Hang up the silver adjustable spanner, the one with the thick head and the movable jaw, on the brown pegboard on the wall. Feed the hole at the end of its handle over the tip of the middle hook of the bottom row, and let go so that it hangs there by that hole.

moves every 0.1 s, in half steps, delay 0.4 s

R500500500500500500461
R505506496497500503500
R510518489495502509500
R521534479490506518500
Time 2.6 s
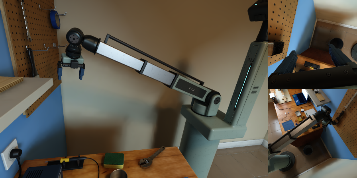C519 R417554424474594522579508560094e455509419

R530546469485508525500
R539554465480508529500
R542552463478508530500
R546546461477508531500
R547542463476508529500
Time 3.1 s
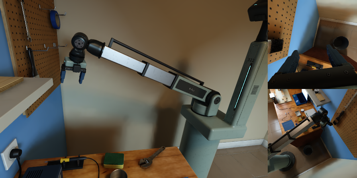C519 R421561420463592516580522556072e465516418

R550536466475506527500
R553530467472506526500
R558526469471506524500
R558524469471506522500
R563522469470504521500
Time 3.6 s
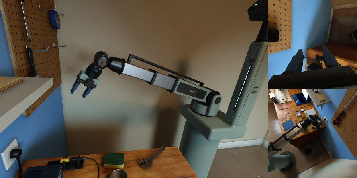C519 R434573410441581501573553542055e490534418

R568520471466506518500
R573524473464506512500
R579528470466508507500
R583534470465510501500
R586540471464510494500
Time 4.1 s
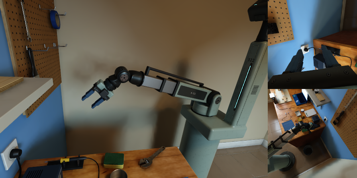C519 R450579402425565484562576520055e515548421

R583542475466510487500
R581542476468510484500
R582546478473512479500
R580550483478514475500
R571552487484514470500
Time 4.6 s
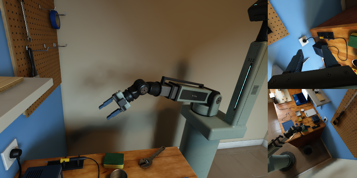C519 R470588395423558472562578491055e534558422

R566554491490514465500
R561552494497514464500
R558548497499514465500
R560544501501514464500
R563542502503514463500
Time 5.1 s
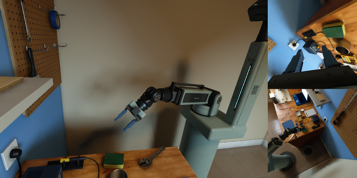C519 R493602390435570469576555466055e551566421

R562538505505516467500
R564536506506516466500
R570534508508516465500
R568530508509518467500
R569526510512518468500
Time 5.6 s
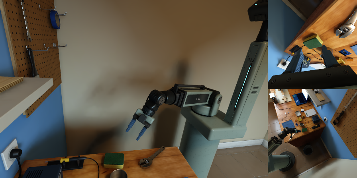C519 R509614390457587478584530455055e555567417

R571522511512518468500
R570518514513518470500
R572514517515518471500
R567510517516518473500
R559506514515516475500
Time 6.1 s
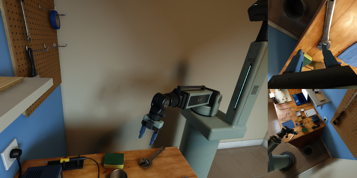C519 R528622393482598491581510443055e558569413

R543502511511512482500
R528500507508506488500
R515500504506504493500
R505500502
hold
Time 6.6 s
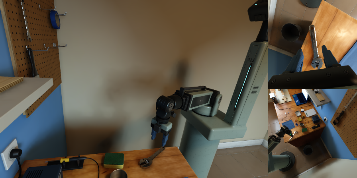C519 R544624397504600505573501432055e561570410

hold
R499502498498500501482
R491514491495500504500
R484528483491500509500
R473542475485500516500
R464554466480500518500
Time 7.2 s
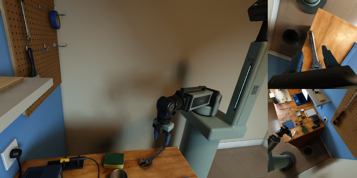C519 R546624397507599508572500430055e561570410

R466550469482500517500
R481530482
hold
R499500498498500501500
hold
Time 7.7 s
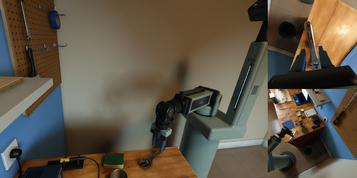C519 R540634391496600496572500430037e561579410

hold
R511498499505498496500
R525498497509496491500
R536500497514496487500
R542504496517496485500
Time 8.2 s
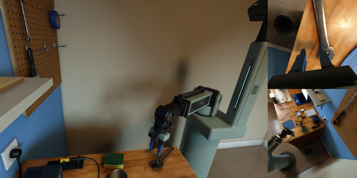C519 R539637390493599493572500430037e561580411

R540512495517496485500
R531518495512498488500
R521522497
R513526499
R504520500
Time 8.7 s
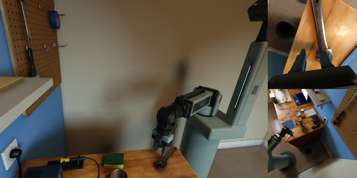C519 R546637389502600502574500432037e563580405

R502518499500500500464
hold
hold
hold
hold
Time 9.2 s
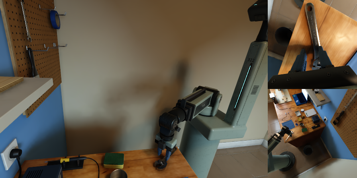C519 R550641389507600507574500433036e564583402

hold
hold
R495520504504500500500
R497518503
R495508504
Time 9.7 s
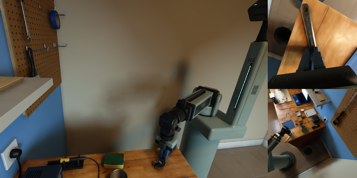C519 R551641388507600506574498433008e564583402

R495496503
R491470500501504502500
R487444495496506506500
R475438489492512510500
R465444485488518512500
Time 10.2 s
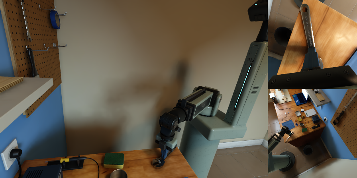C519 R551641388507600507575500433000e564583402

R457448483484520514500
R459454483484518514500
R468466488487514510500
R480478494493510508500
hold
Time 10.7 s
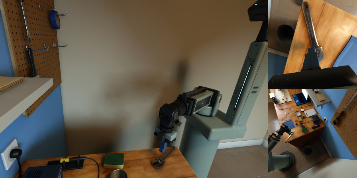C519 R544627386500600500567500426000e562571404

R497498499
hold
hold
R508504503503498497537
R519510507506492493500
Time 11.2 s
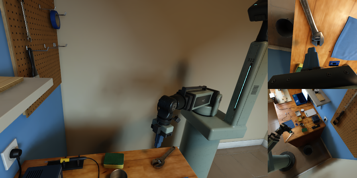C519 R538621384492599493560499420000e561567405

R530520513508486490500
R539528517514484487500
R539534517516482486500
R533536514514482487500
R527538512510488489500
R522538510506494493500
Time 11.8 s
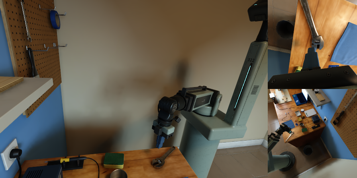C519 R543624386498600497565499424004e562570404

R517538508
R513538505
R508538503500500500500
R505534502
R503526501
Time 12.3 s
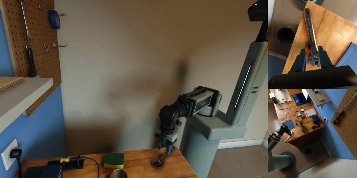C519 R550633389507600507573500432037e564577403

R500516500
R500508500
hold
hold
R499500498500500500463
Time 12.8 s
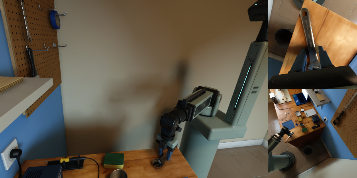C519 R553643390507599507573500432037e566585403

hold
R500500500
hold
hold
hold
hold
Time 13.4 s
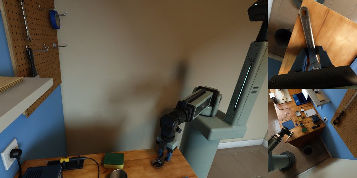C519 R553643389507599507573500432037e566585403

hold
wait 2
R500494500
R500484500
R500470500
R500458500
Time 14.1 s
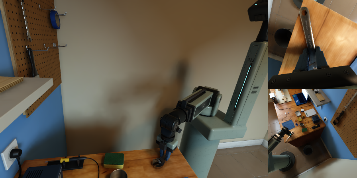C519 R553643390507599507573500432023e566585403

R500448500
R500446500
R500460500
R500474500
R500486500
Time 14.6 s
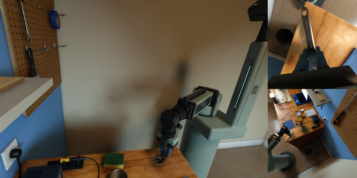C519 R553635390507599507573500432023e566578403

hold
hold
hold
R487496495495506504500
R473494488491512509500
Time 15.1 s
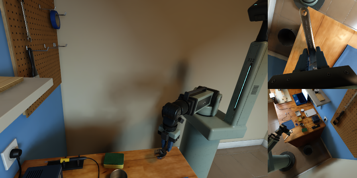C519 R553628390507599507573500432023e566573403

R456488481485520516500
R441480477479528521500
R432476476475532522500
R430472477473534523500
R431466479471534522500
R429460480471532522500
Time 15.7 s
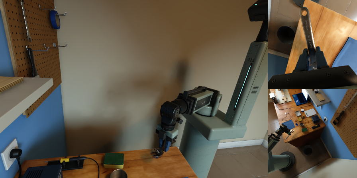C519 R547627387501600500567500426023e564572405

R428458483470532521500
R430454486470532521500
R431448490467532520500
R432444492467530520500
R432442496467530520500
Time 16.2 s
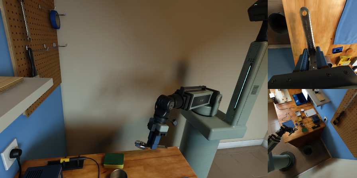C519 R528619381478595479543490410023e560568410

R434438500465528519500
R437434502464528517500
R438432504465528516500
R434432510464528512500
R431436517463530506500
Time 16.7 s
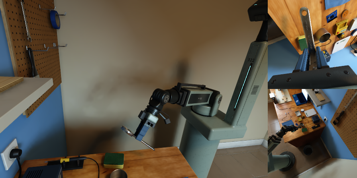C519 R510605378454580463519468407023e556563415

R429444524467532495500
R427452527468534488500
R427456529469532486500
R427456533471532485500
R429458537470532483500
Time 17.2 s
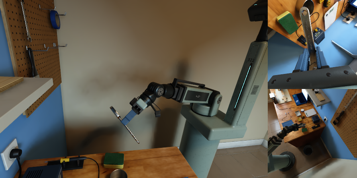C519 R492588381435560454501440420023e550559420

R426458541470534483500
R429456542471534485500
R430454543469534486500
R431454547468532484500
R433452546469532486500
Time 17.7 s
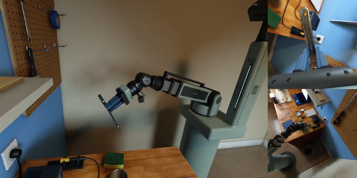C519 R472576389429557458469422445023e534549424

R433450551469532486500
R434450552469532486500
R434446557469534486500
R434446557469534486500
R434442561470532483500
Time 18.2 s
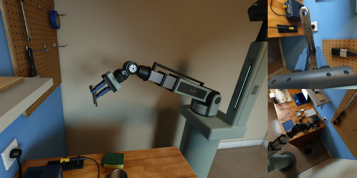C519 R451562402426557465444418486023e515536432

R435436561470532483500
R440436561472532482500
R439430568471534480500
R443428568471534480500
R448428568472534482500
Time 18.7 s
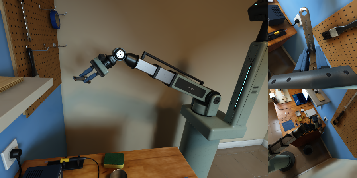C519 R435549416425559470434429524023e501524440

R451428571473534484500
R452424573473532484500
R460430567476530487500
R467438562479528488500
R480456542485520491500
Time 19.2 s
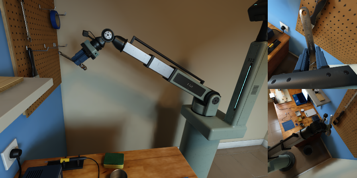C519 R419531434428565476437452561023e483504452

R488472527491512495500
R494486511
hold
R500498500500500500500
R502498499
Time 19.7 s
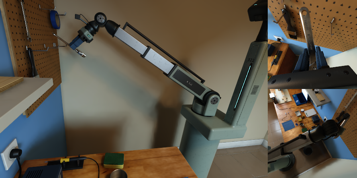C519 R410514451431570481451475583023e471487464

R501500502
R501506513499502498500
R502510528497506493500
R504518542493510490500
R504522551491514486500
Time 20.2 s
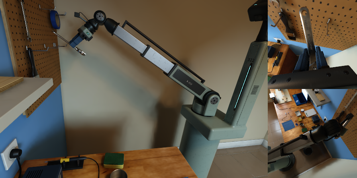C519 R409513452431570481453476585023e470485465

R505526548491516484500
R503524540490518483500
R504522527489518481500
R504518514489518481500
R502514504491516484500
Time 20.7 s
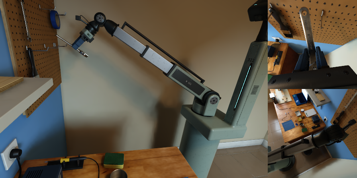C519 R410517462436575483458485590023e468487473

R501508497495510489500
R501502497497504495500
R502498499
hold
hold
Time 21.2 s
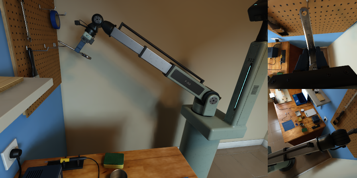C519 R410523467446583485472499596023e463487476

R500500500
R497504499
R496508500
R496510500
R496510500
R495512498499502503500
